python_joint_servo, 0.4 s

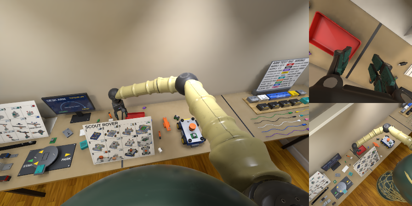R joints 81 8 71 76 86 68 56, 768 143 869, -1 0 -100, -23 97 0, 60. Torso joints 827. Base. Camera 129 -15 1674, 66 -12 -74, -18 -98 0
arm.servo_j([1.412, 0.143, 1.240, 1.320, 1.507, 1.194, 0.978])
arm.gripper.move(0.060)
torso.move(0.827)
base.move(0.000, 0.000, 0.000)

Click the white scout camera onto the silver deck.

arm.servo_j([1.360, -0.056, 1.258, 1.059, 1.532, 1.204, 1.171])
